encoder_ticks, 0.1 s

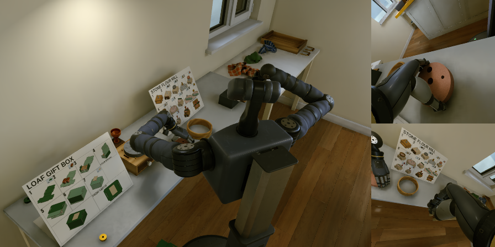R joints 93 76 -67 126 82 -83 41, 456 -285 1137, 0 0 -100, 99 17 0, 0, tips 13 39 123, 22 48 125, 4 49 125, -12 51 122, -27 53 110. L joints 66 19 -84 64 107 -69 -81, 528 21 813, 0 0 -100, 45 89 0, 96, tips 15 13 121, 21 -114 118, 4 -114 122, -13 -110 120, -28 -107 100. Torso joints 704. Base. Camera -595 595 1954, 70 -37 -61, -42 -91 7
3107,2908,1290,3485,2979,1108,2516,0,13,39,123,22,48,125,4,49,125,-12,51,122,-27,53,110,2799,2259,1096,2772,3268,1258,1121,96,15,13,121,21,-114,118,4,-114,122,-13,-110,120,-28,-107,100,704,0,0,2048

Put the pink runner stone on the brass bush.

3107,2909,1291,3486,2980,1108,2516,0,14,41,122,22,51,125,4,49,124,-12,51,122,-27,54,109,2801,2263,1096,2784,3266,1262,1134,96,16,-21,124,20,-98,123,4,-98,125,-12,-102,122,-28,-107,100,704,0,0,2048
